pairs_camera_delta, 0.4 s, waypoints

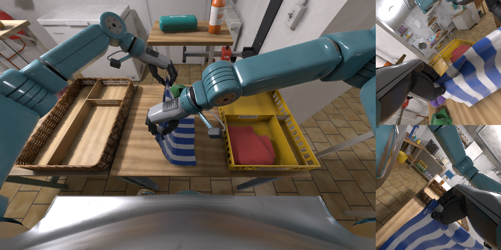R -81 21 383, -24 53 82, -97 -13 -20, 4, tips 15 38 123, 22 58 125, 4 57 125. L -83 -170 505, 17 53 83, -99 9 14, 6, tips 16 -39 122, 21 -60 125, 4 -60 124. Base. Head 0 57. Camera 581, 0 -54 -84

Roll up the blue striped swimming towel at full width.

R: position x=-58 y=+29 z=+48 rotation rx=+0.0 ry=-0.8 rz=+0.5 grip=-4 thumb thumb_x=+2 thumb_y=+13 thumb_z=-5 index index_x=-1 index_y=-9 index_z=-3 middle middle_x=+1 middle_y=-4 middle_z=-2 | L: position x=-57 y=+29 z=+48 rotation rx=+0.0 ry=-4.6 rz=+2.9 grip=-6 thumb thumb_x=+1 thumb_y=-8 thumb_z=-3 index index_x=-1 index_y=+9 index_z=-3 middle middle_x=+0 middle_y=+3 middle_z=-1 | base forward=+0 left=+0 turn_left=+0.0
